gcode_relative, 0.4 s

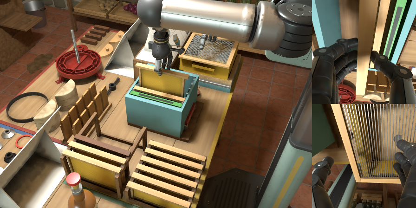R 396 -345 244, 2 18 -98, -9 -98 -18, 110, tips 0 -65 145, 23 63 147, 0 63 147, -23 63 147. L 504 -1 286, 0 -6 -100, -1 100 -6, 17, tips 0 18 145, 23 -17 147, 0 -17 146, -23 -17 147. Base. Camera 135 979 1084, 27 -67 -69, -93 -37 -1

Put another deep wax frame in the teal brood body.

T1 G91 G1 X0.0 Y0.0 Z0.0 A0.0 B0.0 C0.0 S109.8
T2 G91 G1 X0.9 Y0.3 Z-65.8 A0.0 B0.0 C0.0 S2.1
